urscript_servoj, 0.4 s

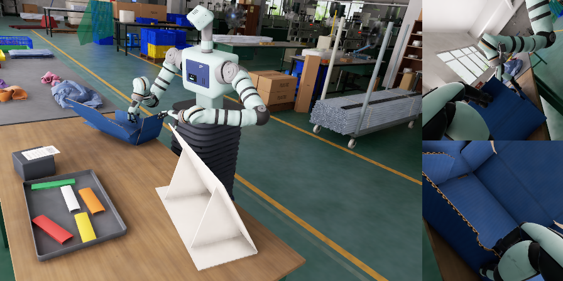R joints 29 15 -22 119 67 -137 77, 426 -111 842, -22 -5 -97, 95 22 -23, 0, tips 13 32 104, 18 41 105, 2 42 103. L joints 29 65 -33 115 -72 45 108, 415 141 909, 10 -51 -86, -18 84 -52, 81, tips 12 11 103, 18 -87 105, 3 -89 105. Torso joints 230. Base. Camera 1300 1231 1462, -68 -61 -40, -70 71 10
servoj([0.5024, 0.2685, -0.3866, 2.0786, 1.1740, -2.3827, 1.3381]) # right
rq_move(255) # right
set_thumb([0.013, 0.032, 0.104]) # right
set_index([0.018, 0.041, 0.105]) # right
set_middle([0.002, 0.042, 0.103]) # right
servoj([0.5075, 1.1425, -0.5786, 2.0115, -1.2620, 0.7852, 1.8790]) # left
rq_move(0) # left
set_thumb([0.012, 0.011, 0.103]) # left
set_index([0.018, -0.087, 0.105]) # left
set_middle([0.003, -0.089, 0.105]) # left
set_torso([0.230])
set_base([0.000, 0.000, 0.0000])

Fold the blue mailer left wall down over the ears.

servoj([0.4915, 0.2750, -0.3951, 2.0702, 1.1534, -2.3540, 1.3199]) # right
set_thumb([0.019, 0.068, 0.082]) # right
set_index([0.014, 0.017, 0.090]) # right
set_middle([0.004, 0.034, 0.099]) # right
servoj([0.7673, 1.1405, -0.7662, 2.0422, -1.4987, 0.7627, 2.2392]) # left
set_index([0.018, -0.089, 0.104]) # left
set_middle([0.003, -0.090, 0.106]) # left
set_base([0.000, 0.000, -0.0001])
